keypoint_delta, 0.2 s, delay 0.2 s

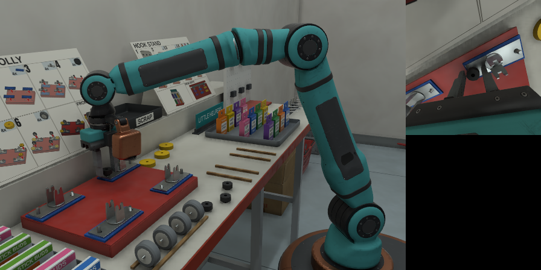R -268 389 944, 0 100 -1, 67 0 74, 36. Base. Camera 447, -1 30 95, 100 2 0

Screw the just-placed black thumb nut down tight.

R499500500538501485465501514 B500500500
